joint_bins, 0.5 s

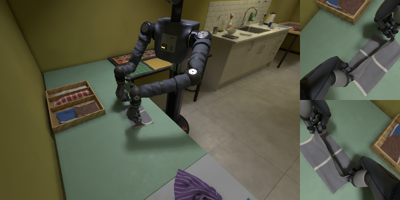R joints 26 13 -28 97 28 -104 43, 474 -89 65, -50 23 -83, 85 -6 -53, 0, tips 12 43 124, 17 52 126, 4 52 126, -13 47 122, -27 49 110. L joints 70 20 -85 61 83 -74 5, 565 99 71, -51 22 -83, -63 56 53, 0, tips 16 -44 124, 22 -56 126, 4 -51 125, -12 -47 121, -28 -49 110. Torso joints 757. Base. Camera 1058 568 732, -63 -48 -61, -62 78 2

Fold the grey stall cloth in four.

128 128 129 126 129 129 127 0 128 128 128 128 128 128 128 128 128 128 128 128 128 128 128 128 125 128 123 129 127 125 2 128 128 128 128 128 128 128 128 128 128 128 128 128 128 128 128 128 128 128
